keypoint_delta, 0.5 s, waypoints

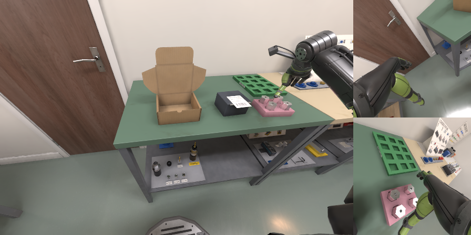R 474 269 485, 0 100 0, 72 0 70, 96, tips 15 -36 107, 21 130 107, 4 130 108, -12 130 105, -31 125 84. L -454 229 116, 0 100 0, 13 0 -99, 96, tips 15 12 123, 21 -106 124, 4 -106 125, -13 -107 122, -28 -104 102. Base. Head -8 41. Camera 1233, 0 66 75, 100 0 0

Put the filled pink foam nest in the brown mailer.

R500540500t500511507i500494504m500496502r500498502l501499502 L500500500 B500500500 E502500
